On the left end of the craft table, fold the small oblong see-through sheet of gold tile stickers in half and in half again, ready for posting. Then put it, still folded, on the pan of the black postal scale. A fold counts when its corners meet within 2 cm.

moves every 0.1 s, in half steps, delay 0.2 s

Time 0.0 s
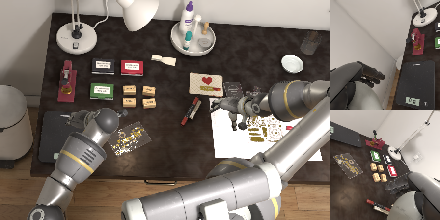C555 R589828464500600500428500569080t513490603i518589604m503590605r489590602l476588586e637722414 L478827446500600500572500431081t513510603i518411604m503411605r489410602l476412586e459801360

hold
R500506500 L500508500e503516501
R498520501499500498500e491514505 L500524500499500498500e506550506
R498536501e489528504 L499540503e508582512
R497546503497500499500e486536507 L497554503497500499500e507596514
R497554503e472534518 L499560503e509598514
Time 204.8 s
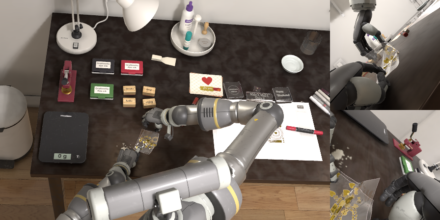C555 R536891491502599511411497546028t513519605i517560605m503560605r490561602l477563592e621810457 L519904462514590541471543415000t527434579i524407602m505467554r492468550l482468546e458862363

R499502503
R495506510494500506500t500496500i500503500m500503500r500503500l500503500
R490512519487498517500t500497500
R490512519489498517500 Lt500503503
hold
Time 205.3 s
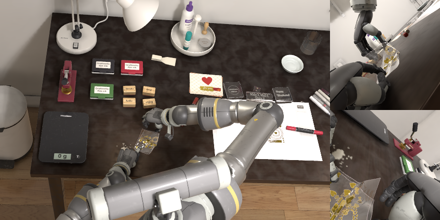C555 R534892493496600506411493546033t513516605i518562605m503562605r490563602l476564592e620810458 L519904462514590541471543415000t527434579i524407602m505467554r492468550l482468546e458862363

hold
hold
Li500504501
Re501504497
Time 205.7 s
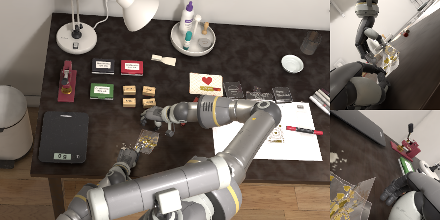C555 R534893494492600504411491545034t513516604i518563605m503563605r490564602l476565592e620810458 L519904462514590541471543415000t527435579i524408602m505467554r492468550l482468546e458862363

Lt501502503
hold
R499498503e501502497 Li499504501
Re504510494 Le503492501
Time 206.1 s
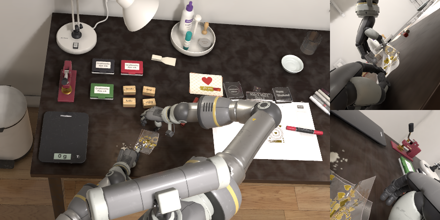C555 R534893494492600504411491545034t513516604i518563605m503563605r490564602l476565592e620811458 L519904462514590541471543415000t528434580i525408602m505467554r492468550l482468546e457862363

Li499503501
R502506499498500501500 Lt500503503
hold
Re503508497
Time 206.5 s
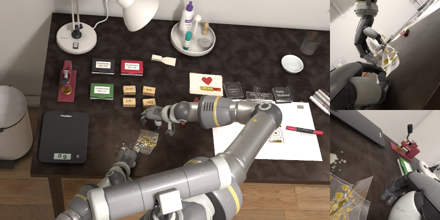C555 R534893494492600504411492545034t513516604i518563605m503563605r490564602l476565592e621812457 L519904462514590541471543415000t528434580i524408602m505467554r492468550l482468546e458861364

hold
Lt500503502i500503501
Re503508497
hold
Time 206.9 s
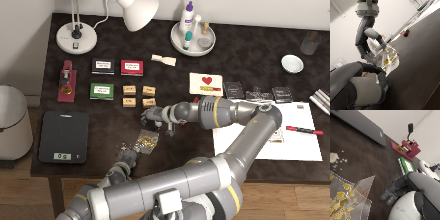C555 R534893494492600504411491545034t513516604i518563605m503563605r490564602l476565592e621813457 L519904462514590541471543415000t528434580i524408602m505467554r492468550l482468546e458861364

Re505510496
hold
Re504512494
Li501503501
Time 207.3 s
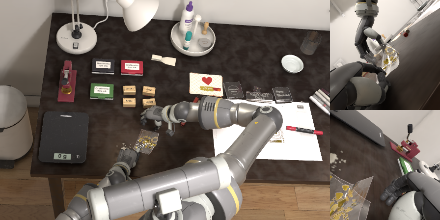C555 R534894494492600503411492545034t513516604i518563605m503563605r490564602l476565592e622815456 L519904462515590541471543415000t528434579i524408602m505467554r492468550l482468546e457861364

Re506520492 Li501502501
Re507528489
Re510530486 Lt500502503
Re507534485 Lt500503504
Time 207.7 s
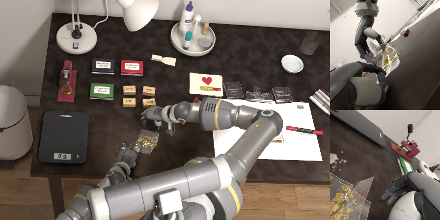C555 R534893494492600503411492545034t513516604i518563605m503563605r490564602l476565592e623819454 L519904462515590541471543415000t528434579i525408602m505467554r492468550l482468546e457861364

R498502501499498503500t500499500i500501500m500501500e509538482 L498508501
R494510502495498517500e507528485
R492518501489496529500e504512492 Li499503501
R491514493485496529500e501508496
